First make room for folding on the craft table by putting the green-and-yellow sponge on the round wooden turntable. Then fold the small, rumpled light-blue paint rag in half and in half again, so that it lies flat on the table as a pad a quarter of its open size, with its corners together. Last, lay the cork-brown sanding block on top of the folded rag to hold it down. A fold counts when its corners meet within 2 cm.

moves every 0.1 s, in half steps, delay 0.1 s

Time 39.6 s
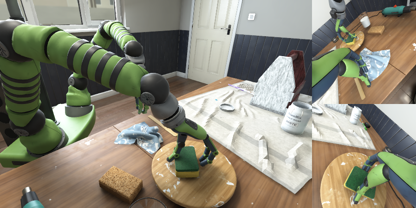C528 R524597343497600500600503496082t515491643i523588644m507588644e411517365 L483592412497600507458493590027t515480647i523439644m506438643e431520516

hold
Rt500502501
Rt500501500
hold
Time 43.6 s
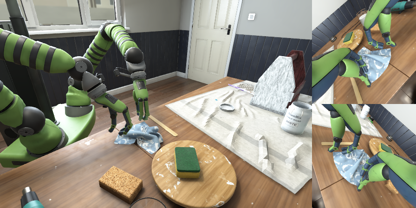C528 R463598381493600501597507478027t515520647i523562644m506562644e355509359 L484598409497600507458493590027t515480647i523439644m506438643e434522513

R500544504 L501546506
R500540504 L500540504
R500530504 L500532504
R498518504 L500518502
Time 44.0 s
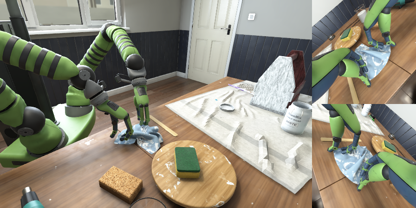C528 R464606382493600501597507478027t515520647i523562644m506562644e359508361 L484606410497600507458493590027t515480647i523439644m506438643e435523512

hold
hold
Li500498500
hold
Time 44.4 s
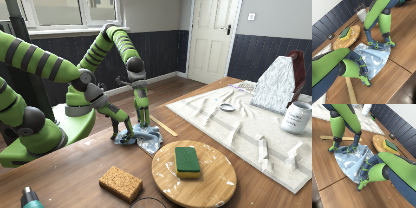C528 R464608382493600501597507478026t515520647i523561643m506562643e360508361 L484608410497600506458493591026t515480647i523439643m506438643e436524512

hold
Li501498501
R498504500i500501501 L498504504
Rm500501501 Li501498502m500499501
Ri501502501
Li500497502
R496502502t500503500i501499501m500498501 Lt500497500i500501501m500502500
Ri500499500m500499500 Li499502499m500501499
R496504502t500502500m500498500 Lt500498500i500502500m500502500
Lt500497500i500502500m500501500
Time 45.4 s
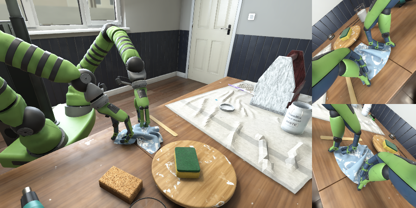C528 R464608382493600501597507478023t515522647i523560644m506560644e360508361 L484608410497600506458494591023t515478647i523440643m506439644e436524512

Ri500500501 Lt500493501i500503500m500502500
Lt500493500i500503499
Rt500503500i500499501m500498501 Lt500493500i499503499m500502499
Rm500499500 L498504502t500490500i499505499m500503499
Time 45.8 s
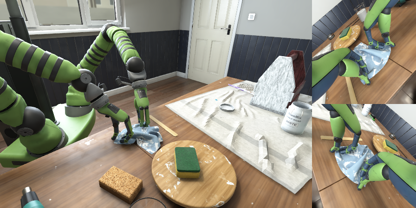C528 R464608382493600501597507478021t515522647i523559643m506559643e360508361 L484608410497600506458493590016t515474647i523444643m506441643e436524512

Rt500508500i500497499m500498499 Lt501490500i499505499m500504500
Rt501512500i499494498m500497499 Lt501492500
Rt501512500i499494498m500496499 L498504500t501492500i500502500m500503500
Rt501511500i499495499m500496500 Lt501491500i500503500m500503500
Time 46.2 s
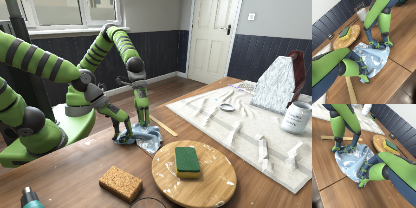C528 R464608382493600501597507478011t515529647i523555642m506556643e360508361 L484608411497600507458493590007t515470647i522449641m506445642e436524512

R498502500t500510500i500496500m500496500 L498506500
Ri500496500 Lt501490499i500503499
R500504500t500508499i500496499m500497499 Lt501490499i500503499m500502499
Rt501508499 L500504500
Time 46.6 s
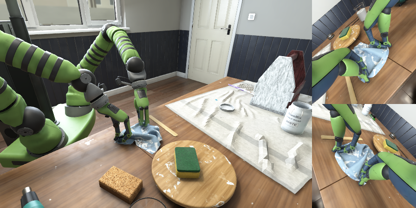C528 R463608382493600501597507478000t515535647i522549642m506551642e360508361 L484608411497600507458493590003t515468647i522452642m506448642e436524512

Rt501509499i499497499m500497500 Lt501490499i500504499m500503499
Rt501510499i499496499 Lm500502500
Rm500497500 Lt501489499i499504499m500502500
Li499505499m500502500
Rt501511499i500495499m500497499 Lt501488499m500502500
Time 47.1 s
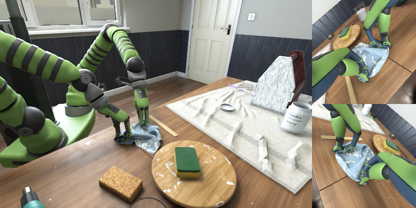C528 R464608382493600501597507478000t515534646i522548642m506548643e360508361 L484608410497600507458493590000t515467646i523453642m506451642e436524512

Lm500503500
Li499505498
Rt501512499m500497499 Lt501487499i499506498
L498504502
hold
R498496500 L498498502
R496478500 L498480502m500503499
R498460500 L498462502
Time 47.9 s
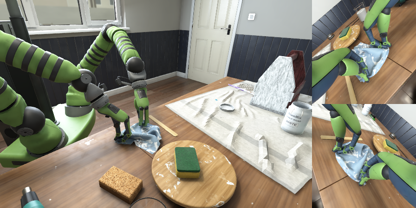C528 R464608382493600501597507478000t515535646i523547642m506548643e360508361 L484608410497600507458493590000t514467646i523453643m506452643e436524512

R498444500t501512499i499495498m499496499 L498446502
R498446502 L498446500
R498464502 L498464500
hold
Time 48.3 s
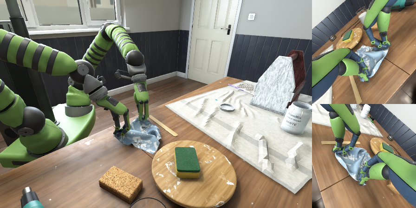C528 R464600382493600501597507478000t514536646i523547642m506548643e356509360 L484600410497600506458493590000t514466646i523453643m506452643e434522513

R498494502
hold
hold
hold
hold
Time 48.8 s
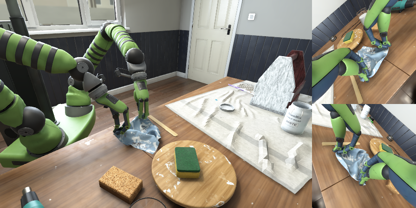C528 R464599382493600501597507478000t514536646i523546642m506548643e355509360 L484599410497600507458493590000t514466646i523453643m506452643e434522513

R496476502 L496474504
R491450507500502500500 L493450507
R476426521500506500500 L480424518
R456416537500512500500 L463416532500498502500
R438414553500516500500 L449414548
